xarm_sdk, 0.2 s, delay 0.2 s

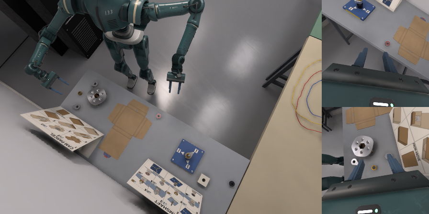R 550 -202 187, 14 65 -75, 97 -23 -2, 66. L 366 516 184, 70 9 -70, 13 -99 0, 45. Base. Camera 787 618 1304, -25 -13 -96, -29 95 -5
right.set_servo_cartesian([550.5, -201.7, 187.4, -178.8, -41.4, 76.1])
right.set_gripper_position(512)
left.set_servo_cartesian([366.1, 516.4, 184.1, 180.0, -45.3, 7.6])
left.set_gripper_position(345)
base.move(0.0, 0.0, 0.0)

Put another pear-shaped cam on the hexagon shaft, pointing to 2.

right.set_servo_cartesian([599.8, -210.7, 99.5, -179.4, -36.4, 75.4])
left.set_servo_cartesian([366.4, 515.9, 184.0, 179.9, -45.2, 7.5])
base.move(0.1, 0.1, 0.0)
